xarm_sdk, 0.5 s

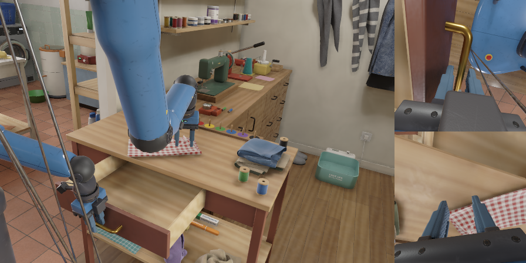R 557 -83 927, 17 6 -98, -46 89 -3, 42. L 226 38 738, 16 0 -99, -99 0 -16, 25. Base. Camera -302 -546 1419, 82 40 -42, 46 -88 7
right.set_servo_cartesian([556.9, -82.7, 927.3, -178.5, 10.2, -152.0])
right.set_gripper_position(377)
left.set_servo_cartesian([225.7, 38.4, 738.4, -170.9, -0.2, -90.2])
left.set_gripper_position(224)
base.move(0.0, 0.0, 0.0)

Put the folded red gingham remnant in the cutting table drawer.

right.set_servo_cartesian([556.9, -82.8, 927.2, -178.5, 10.3, -152.0])
left.set_servo_cartesian([220.1, 38.7, 781.6, -170.9, -0.2, -90.2])
base.move(-0.2, 0.0, 0.0)
